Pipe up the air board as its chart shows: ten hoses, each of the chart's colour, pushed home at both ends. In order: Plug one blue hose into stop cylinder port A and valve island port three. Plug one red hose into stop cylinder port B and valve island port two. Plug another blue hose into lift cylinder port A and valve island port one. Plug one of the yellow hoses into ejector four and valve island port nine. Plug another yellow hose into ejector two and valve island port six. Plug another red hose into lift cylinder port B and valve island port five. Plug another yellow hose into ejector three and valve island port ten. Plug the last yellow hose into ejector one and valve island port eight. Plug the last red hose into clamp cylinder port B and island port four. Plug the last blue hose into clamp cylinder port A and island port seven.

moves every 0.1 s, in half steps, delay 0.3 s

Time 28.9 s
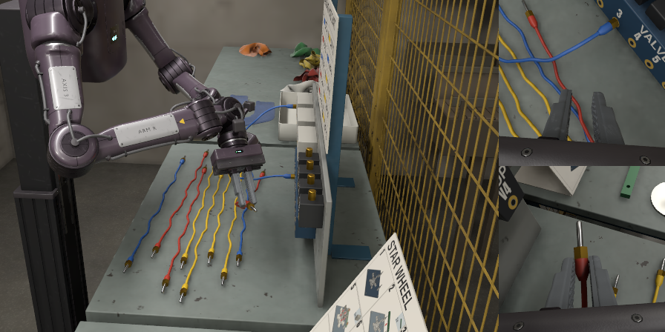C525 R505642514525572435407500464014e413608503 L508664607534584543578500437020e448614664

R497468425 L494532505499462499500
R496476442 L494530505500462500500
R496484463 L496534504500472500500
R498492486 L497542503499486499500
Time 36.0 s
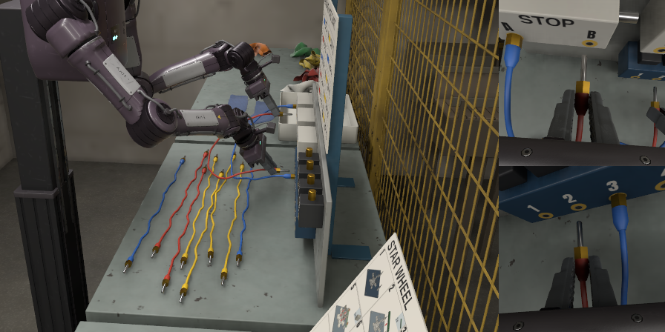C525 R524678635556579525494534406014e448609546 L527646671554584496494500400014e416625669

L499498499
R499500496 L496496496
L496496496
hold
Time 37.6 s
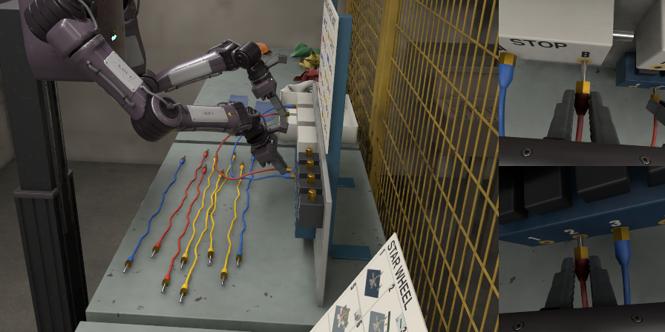C525 R533678634553581525494533406014e451606552 L532645669553584496493500400014e422624671

R522490494 L541494495
R517490495 L541494495
L534494496
R520490495
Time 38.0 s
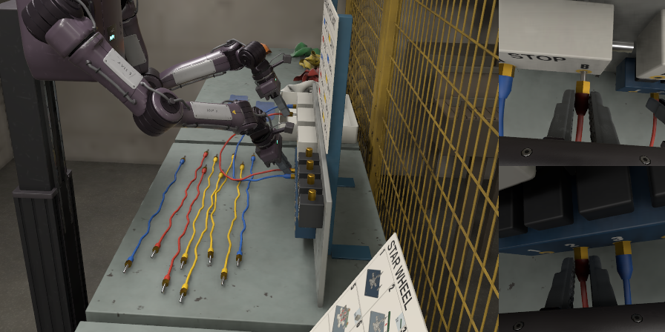C525 R535678634553581526494534406014e453605554 L536645669552585496493500400014e427623671

R516490497e509494495 L514492498
R510490496 L507492499
hold
hold
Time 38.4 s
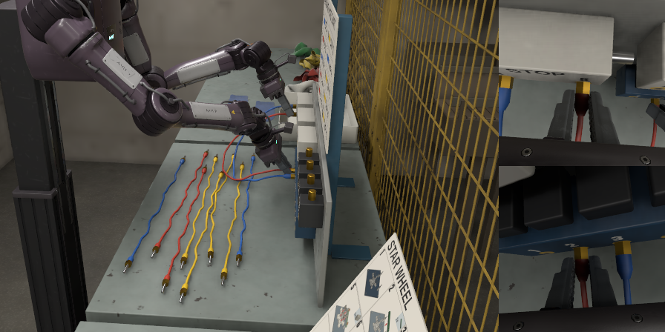C525 R535678634554581526494534406014e453605554 L538645669551586496493500400014e429622672

L509492498
hold
R512490495500502494510 L509492498500500494510
R512490495500502494506 L509492498500500494506
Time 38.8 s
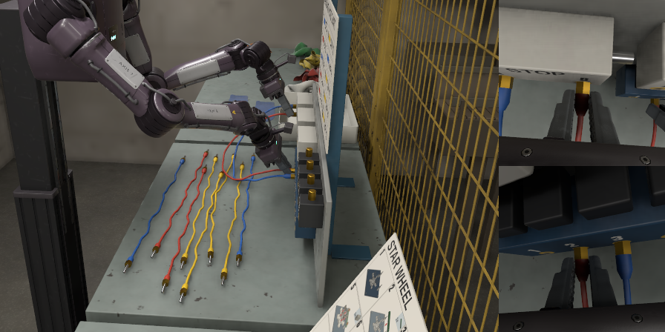C525 R535678634554580526494534406014e453605553 L538645669551586496493500400014e428623671

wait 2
R500500497
hold
R492492497
R479470489500504500500
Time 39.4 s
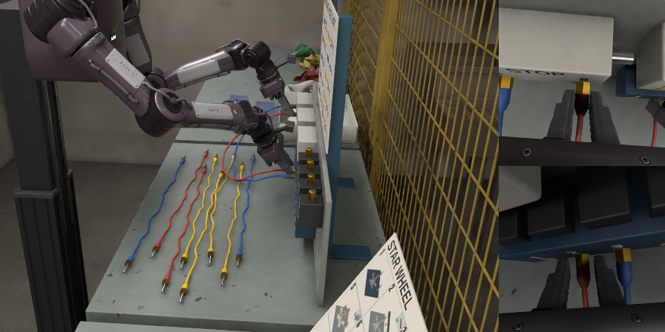C525 R537677633555579525494534406020e453605552 L539644669553585496493500400020e428623672

R468448480499508501500
R463436471497518503500
R461438463494530505500
R465456443494536505500
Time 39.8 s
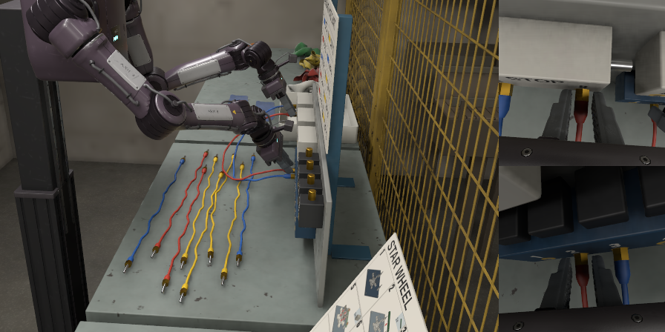C525 R535673632556579524492534406020e452607547 L539645669553584496493500400020e427623672

R467480425493536507500 L496494498
R470494414494536508500 L483474494499498499500
R472498409494538508500 L465452486499494499500
R472502409493538507500 L449444468500482500500
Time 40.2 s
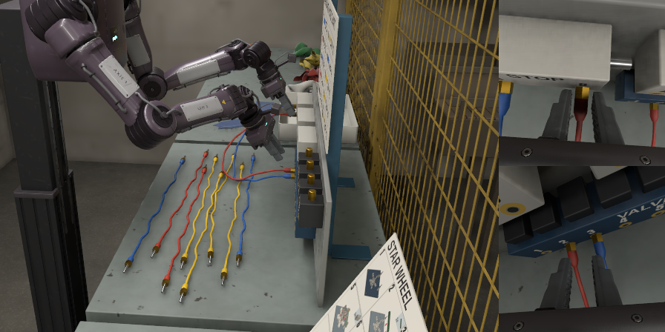C525 R527662622557582509471530409020e446611541 L539645669553584496493500400020e427623672

R470504411494536505500 L442450450501470501500
R472504412494536505500 L441468435501466501500
R473504414493536507500 L444490424500466500500
R474506415493536507500 L452508417500466500500
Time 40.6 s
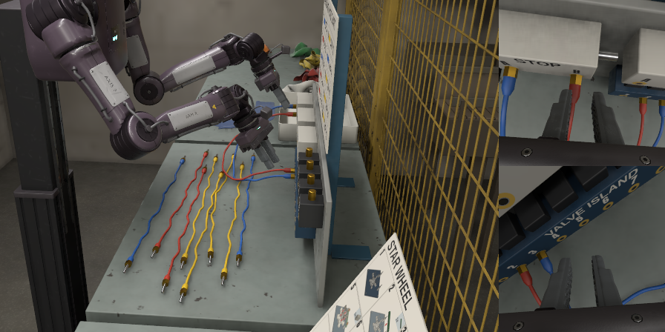C525 R521662602552585489445524420020e438614535 L531635664554584501503499400020e422625666

R474506415493536507500 L456520416500466500500
R473506414494536508500 L457524414500468500500
R470506414494536508500 L457524414500474500500
R470506414493536507500 L460522417500486500500e539490483
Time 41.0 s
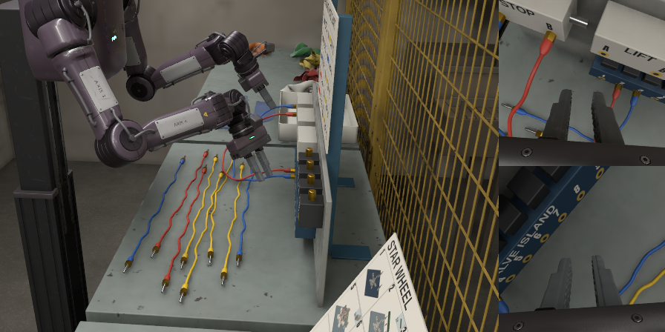C525 R515663583542586473424517437020e432616530 L520634647552584516529500404020e424622682

R470506414493536507500 L464520425e528496474
R471508418494536505500e480506493 L472516439e521498478
R470510419494536505500 L479512457e515498481
R470510419493536507500 L488506478e508500488
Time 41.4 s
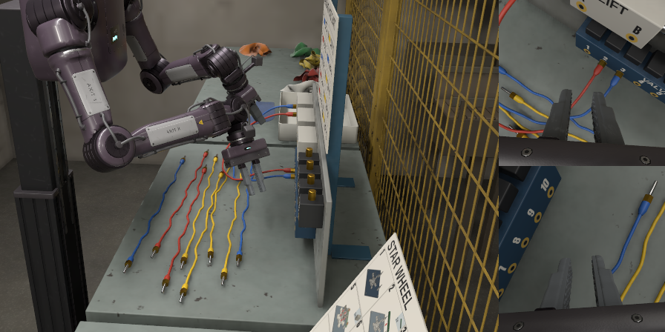C525 R510664564527587459409510460020e427617526 L511639629549584525544501410020e432619682

R472516425493536507500
R477536448493534507500
R484554471494532505500
R492556488496520504500
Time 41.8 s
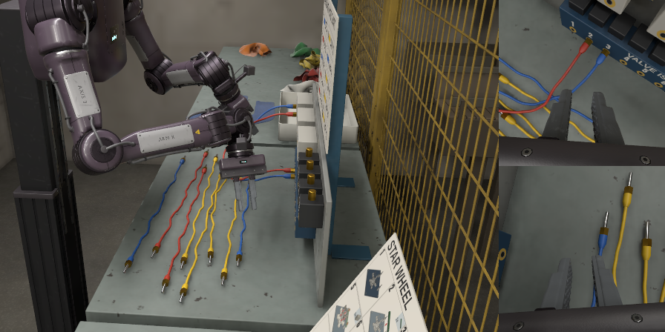C525 R504667545510586449401504487020e422618524 L508642621549584524544501410020e434619679

R496546498
R497526503
R499506501501500499500
R499498501
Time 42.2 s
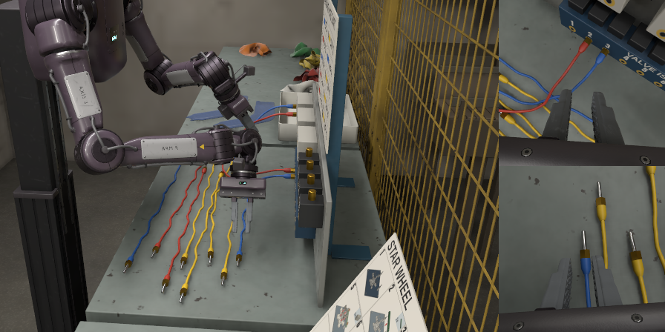C525 R501679539496584445400500506020e424618526 L508642621549584524544500410020e434619679

R497498500500500500500
R499498501
hold
hold
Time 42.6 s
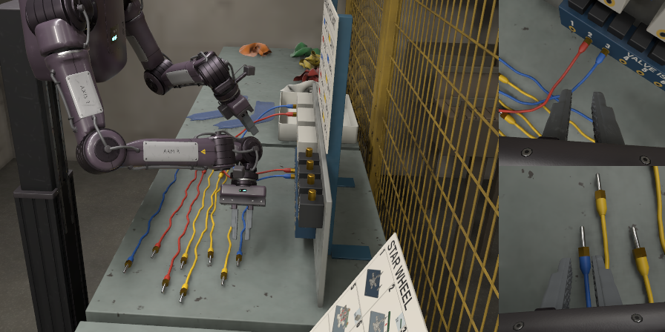C525 R501681539497584446400500506020e424618526 L508641621549584524544500410020e434619679

R498498504 L497500503
hold
R499498501
hold
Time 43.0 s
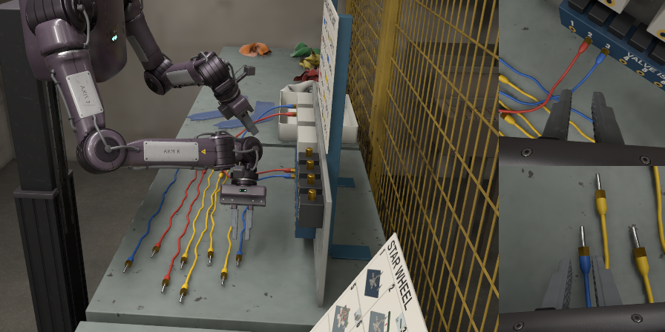C525 R501681540496584446400500506020e425618526 L508642621549584524544500410020e434619680

hold
R496532493
R492560485
R492552488
R496526496
